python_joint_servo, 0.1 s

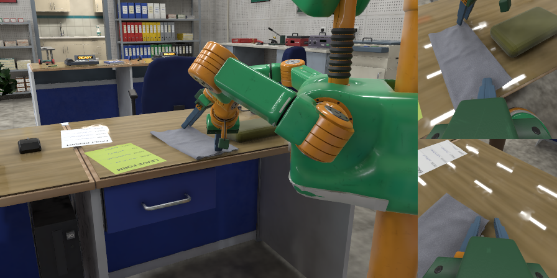R joints 112 65 -119 76 -95 45 -155, 527 -393 156, 65 -11 -75, -17 -99 -1, 31. L joints 118 -6 -116 96 83 -26 49, 354 -186 152, 28 -61 -74, -92 -40 -1, 0. Torso joints 580. Camera 67 771 476, 30 -91 -29, -95 -31 -1
right.servo_j([1.962, 1.143, -2.080, 1.331, -1.661, 0.783, -2.704])
right.gripper.move(0.031)
left.servo_j([2.067, -0.111, -2.016, 1.672, 1.454, -0.458, 0.851])
left.gripper.move(0.000)
torso.move(0.580)

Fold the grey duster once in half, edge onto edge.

right.servo_j([1.951, 1.141, -2.082, 1.340, -1.671, 0.771, -2.683])
right.gripper.move(0.022)
left.servo_j([2.064, -0.115, -2.017, 1.667, 1.459, -0.460, 0.846])
